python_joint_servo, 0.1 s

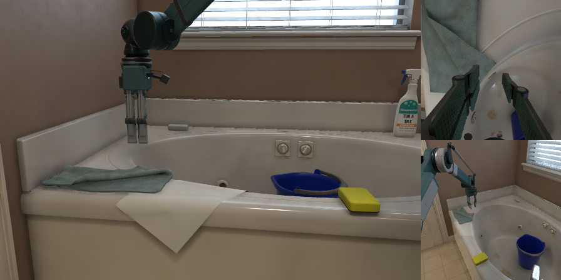R joints -11 67 121 0 90 -40, 1122 217 617, 0 0 -100, 78 -63 0, 50. Torso joints 22. Camera 130 692 847, 78 -59 -23, -60 -80 0
arm.servo_j([-0.195, 1.165, 2.118, 0.003, 1.567, -0.694])
arm.gripper.move(0.050)
torso.move(0.022)

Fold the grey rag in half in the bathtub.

arm.servo_j([-0.188, 1.210, 2.110, 0.032, 1.594, -0.718])
arm.gripper.move(0.044)
